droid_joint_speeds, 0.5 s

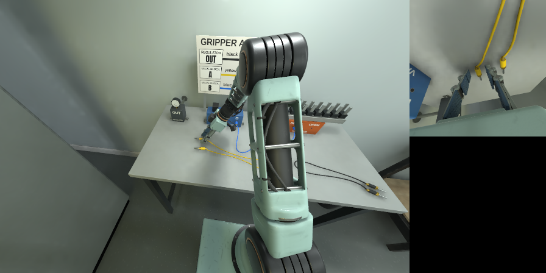R joints -19 38 -11 102 51 49 -119, 517 225 25, -2 49 -87, -100 -4 0, 44. Torso joints 323. Base. Camera -2 147 608, 67 10 -74, 14 -99 0

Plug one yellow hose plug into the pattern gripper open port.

[0.01, -0.01, 0.00, 0.02, 0.00, -0.02, -0.02, 1.00, 0.000, 0.000, 0.000, 0.000]
